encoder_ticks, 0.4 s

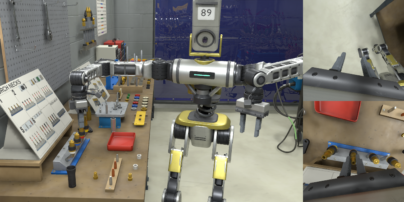R joints 87 83 -85 91 -90 92 -121, 397 -489 135, 0 1 -100, 77 64 1, 15. L joints 126 54 -121 119 -73 79 30, 375 223 182, 0 0 -100, -46 -89 0, 47. Torso joints 382. Base. Camera 1493 156 618, -92 -27 -29, -28 96 1
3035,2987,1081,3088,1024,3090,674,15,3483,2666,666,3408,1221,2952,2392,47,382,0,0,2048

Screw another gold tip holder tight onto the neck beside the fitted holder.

3011,2989,1108,3090,1018,3091,1252,0,3483,2666,666,3409,1221,2953,2394,47,382,0,0,2048
